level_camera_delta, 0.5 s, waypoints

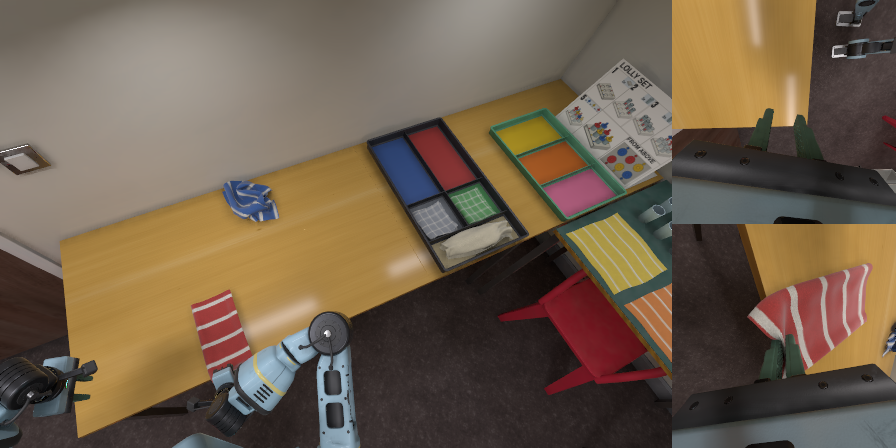R -262 1102 87, -22 83 51, -33 -56 76, 7. L -565 942 37, 0 100 0, 16 0 -99, 30. Base. Camera 1943, 4 89 46, 100 -4 0

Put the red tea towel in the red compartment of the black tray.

R500503497500500500495 L500500500
